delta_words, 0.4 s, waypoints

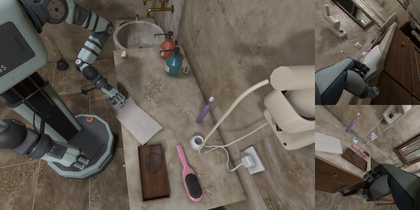R -217 554 136, 6 100 -1, 97 -6 -23, 29, tips 12 19 105, 18 60 105, 3 60 105, -11 61 102. L -158 734 458, 35 90 -27, -77 44 46, 49, tips 13 -10 104, 18 -70 105, 3 -71 105, -11 -69 102. Camera 737, 6 84 53, 100 -7 0

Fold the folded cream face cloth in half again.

R right 0 open 1t500500500m500500500 L right 1 down 3 near 3 tipnear 1 tipright 1 close 8t500494500i500506500m500500501r500506500
